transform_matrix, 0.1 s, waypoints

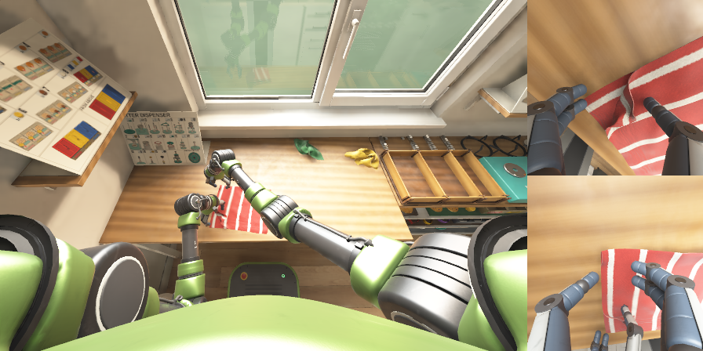R 542 222 837, 0 -6 -100, -1 -100 6, 45, tips 0 -32 145, 12 30 146, -12 30 147. L 393 241 803, -6 4 -100, 76 -65 -7, 80, tips 0 49 146, 12 -47 147, -12 -47 147. Base. Head 0 58. Camera 102 2 1640, 53 0 -85, 0 -100 0
right matrix: 1.000 -0.010 0.001 0.542 -0.009 -0.998 -0.061 0.222 0.002 0.061 -0.998 0.837; gripper: 0.045; thumb: 0.000 -0.032 0.145; index: 0.012 0.030 0.146; middle: -0.012 0.030 0.147
left matrix: 0.650 0.758 -0.057 0.393 0.760 -0.649 0.043 0.241 -0.005 -0.071 -0.997 0.803; gripper: 0.080; thumb: 0.000 0.049 0.146; index: 0.012 -0.047 0.147; middle: -0.012 -0.047 0.147
base: 0.000 0.000 0.000
head: -0.001 1.013

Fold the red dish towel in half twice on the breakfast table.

right matrix: 1.000 -0.010 0.001 0.541 -0.010 -1.000 0.000 0.229 0.001 0.000 -1.000 0.808
left matrix: 0.650 0.757 -0.057 0.393 0.760 -0.649 0.043 0.240 -0.005 -0.071 -0.997 0.804; thumb: 0.000 0.050 0.146; middle: -0.012 -0.047 0.146
head: 0.002 1.013
